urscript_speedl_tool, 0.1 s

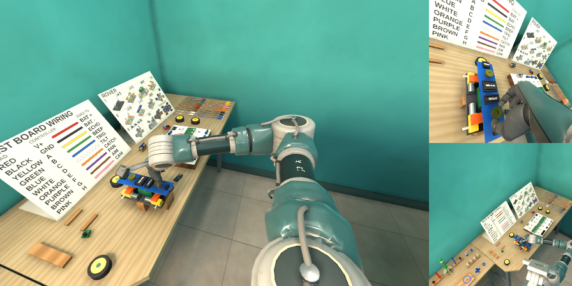R -199 496 441, 2 100 0, -57 1 82, 16, tips 15 26 124, 15 69 125, 7 45 63, -10 43 56, -22 42 51. Base. Head -53 37. Camera 1379, 0 60 80, 100 0 0

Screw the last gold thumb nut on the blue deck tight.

speedl(in_tool([0.000, 0.004, 0.001, -0.04, 0.00, -1.48]), a=5)
rq_move(207)
set_thumb([0.000, 0.000, 0.000])
set_index([0.000, 0.010, 0.000])
set_middle([0.000, 0.003, 0.014])
set_ring([0.000, -0.002, 0.011])
set_little([0.005, -0.015, 0.009])
set_base([0.000, 0.000, 0.00])
set_head([0.00, 0.00])
